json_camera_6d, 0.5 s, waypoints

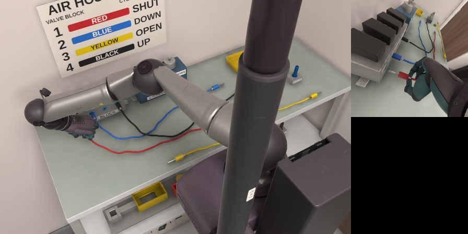R -312 62 1209, -8 56 82, 93 -26 27, 0, tips 17 35 106, 19 55 108, 6 45 63, -10 43 56, -22 42 51. Base. Camera 964, -3 -67 -74
{"arm": {"position": [-0.312, 0.062, 1.209], "rotation": [-0.367, -0.782, 0.503, 0.927, -0.263, 0.267], "gripper": 0.000, "thumb": [0.017, 0.035, 0.106], "index": [0.019, 0.055, 0.108], "middle": [0.006, 0.045, 0.063], "ring": [-0.010, 0.043, 0.056], "little": [-0.022, 0.042, 0.051]}, "base": [0.000, 0.000, 0.000]}

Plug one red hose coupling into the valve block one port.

{"arm": {"position": [-0.318, 0.053, 1.216], "rotation": [-0.359, -0.784, 0.506, 0.930, -0.256, 0.264], "gripper": 0.001, "thumb": [0.018, 0.040, 0.104], "index": [0.019, 0.051, 0.106], "middle": [0.006, 0.045, 0.063], "ring": [-0.010, 0.044, 0.056], "little": [-0.021, 0.041, 0.052]}, "base": [0.000, 0.000, 0.000]}
